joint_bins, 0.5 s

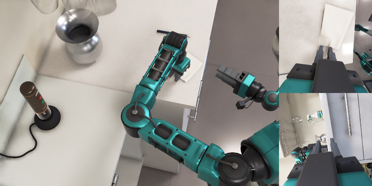R joints 34 41 -89 122 121 63 8, 420 -46 913, 93 37 0, 0 0 -100, 32. L joints 84 29 -87 88 85 -90 -10, 492 112 930, 0 0 -100, -94 -35 0, 18. Torso joints 201. Camera -94 521 2168, 42 -19 -89, -51 -86 -6

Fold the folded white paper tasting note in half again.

128 128 128 128 128 128 128 87 125 128 127 127 126 131 127 50 128
